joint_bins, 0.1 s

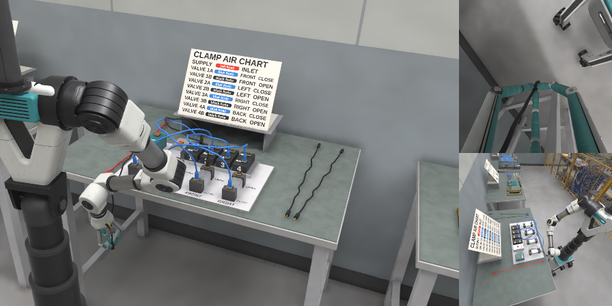R joints 36 19 -89 79 -160 63 146, 391 -9 578, 30 -4 -95, -36 92 -15, 9, tips 0 -11 201, 9 6 200, -9 6 201. Torso joints 458. Base. Camera -934 -678 1803, 86 14 -48, 18 -98 5

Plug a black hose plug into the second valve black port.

128 128 128 128 128 128 128 16 128 136 124 118 122 122 138 122 122 128 128 128 128
